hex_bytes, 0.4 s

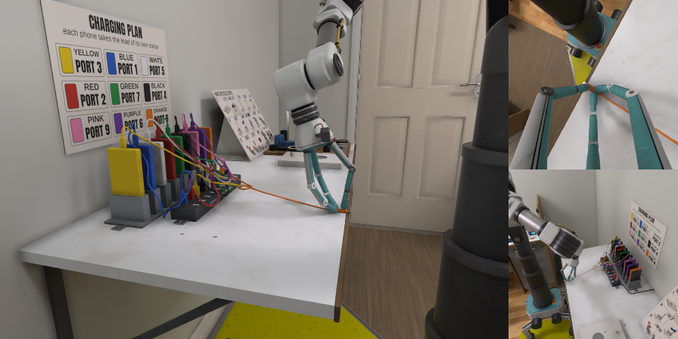R 181 272 709, 33 94 -11, -89 34 31, 9, tips 0 -16 200, 7 4 200, -7 4 200. Base. Camera 286, 0 25 97, 100 2 0

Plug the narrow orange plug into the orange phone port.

80678382A800800800F3E80080080080080080080C8097FD800800800
